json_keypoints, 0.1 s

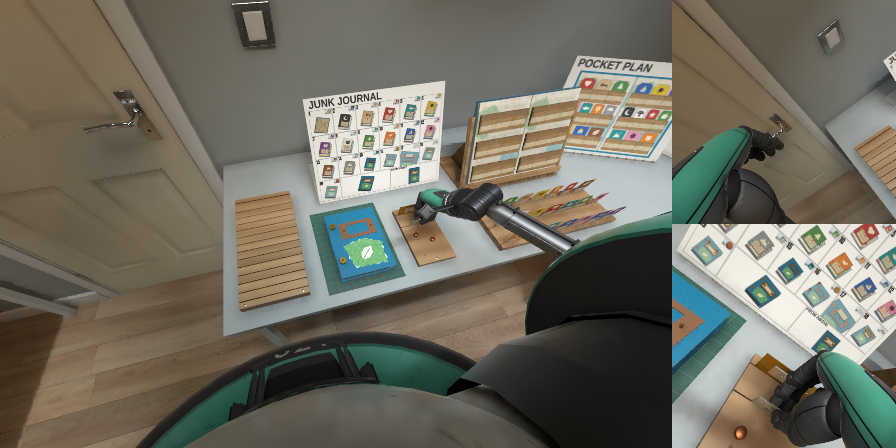R 412 -362 14, 0 0 -100, 100 -1 0, 0, tips 15 39 124, 24 52 126, 6 53 125, -10 40 66, -21 39 59. L 407 274 507, 0 0 -100, -100 0 0, 96, tips 15 12 123, 21 -106 124, 4 -106 125, -13 -107 122, -28 -104 102. Base. Head -14 54. Camera 83 -18 579, 54 -14 -83, -25 -97 1
{"right": {"points": [411.6, -361.7, 133.6, 401.6, -361.6, 13.6, 421.6, -361.7, 13.6], "thumb": [14.8, 39.0, 124.0], "index": [23.7, 52.2, 125.5], "middle": [6.2, 53.2, 124.7], "ring": [-9.9, 40.2, 65.7], "little": [-21.3, 39.1, 59.2]}, "left": {"points": [406.9, 273.9, 626.8, 348.6, 274.0, 507.0, 464.6, 274.0, 506.7], "thumb": [15.1, 12.0, 123.1], "index": [21.1, -105.7, 124.2], "middle": [4.0, -106.2, 125.3], "ring": [-12.5, -106.9, 121.5], "little": [-28.1, -104.4, 102.2]}, "base": [0.0, 0.0, 0.000], "head": [-0.249, 0.947]}

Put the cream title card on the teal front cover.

{"right": {"points": [416.7, -352.8, 150.2, 402.3, -352.7, 30.7, 422.3, -352.7, 29.9], "thumb": [15.8, 47.7, 121.7], "index": [22.3, 47.4, 123.9], "middle": [6.2, 49.9, 123.7], "ring": [-9.9, 40.1, 63.2], "little": [-20.3, 39.1, 56.4]}, "left": {"points": [406.7, 274.0, 626.9, 348.5, 274.1, 507.0, 464.5, 274.1, 506.8]}, "base": [-0.1, -0.1, 0.000]}
